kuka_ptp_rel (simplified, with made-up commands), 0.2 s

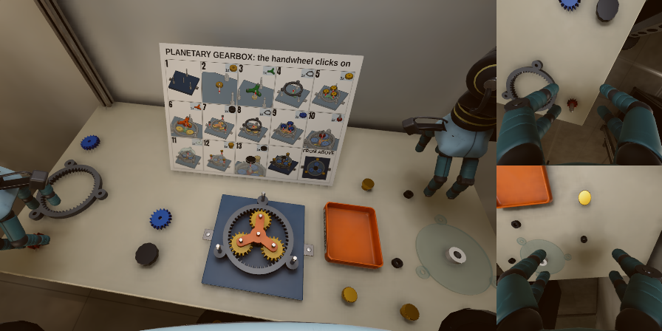R joints 105 83 -104 120 -94 99 -129, 384 -384 135, -5 -18 -98, 97 -25 0, 93, tips 19 -54 131, 19 54 131, -19 54 131, -19 -54 132. L joints 106 107 -100 139 -89 97 -137, 291 366 135, 0 0 -100, -99 -17 0, 57, tips 18 36 131, 19 -37 131, -19 -36 131, -19 36 131. Torso joints 700. Base. Head -1 56. Camera 124 -2 539, 56 -1 -83, -2 -100 0

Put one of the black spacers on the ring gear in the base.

R: PTP_REL {A1 0.23, A2 0.38, A3 0.23, A4 1.02, A5 0.05, A6 0.40, A7 0.63}
R: GRIP(92.4)
L: PTP_REL {A1 0.05, A2 1.18, A3 0.15, A4 0.40, A5 -0.07, A6 0.08, A7 -0.75}
L: GRIP(56.4)
SET_base({forward -10.2, left 12.0, turn_left -1.17})
